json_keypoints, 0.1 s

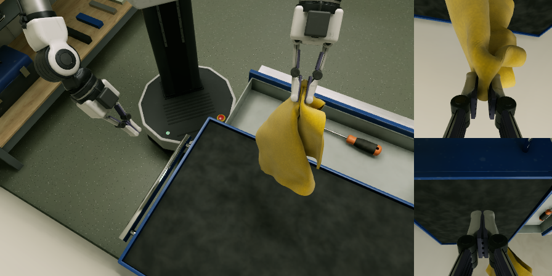R 660 -210 1117, 37 42 -83, -74 67 0, 0. L 811 110 1316, 63 -33 -71, 50 86 5, 10. Camera 1087 -117 1766, -47 9 -88, 28 96 -5
{"right": {"points": [615.1, -260.2, 1216.1, 667.1, -216.7, 1116.6, 652.2, -203.4, 1116.7]}, "left": {"points": [735.8, 148.9, 1400.8, 818.7, 122.5, 1316.8, 803.7, 96.8, 1315.4]}}

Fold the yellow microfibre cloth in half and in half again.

{"right": {"points": [615.3, -260.4, 1216.0, 667.2, -216.9, 1116.5, 652.3, -203.5, 1116.6]}, "left": {"points": [736.1, 148.7, 1400.6, 818.4, 121.1, 1316.7, 805.5, 98.7, 1315.4]}}
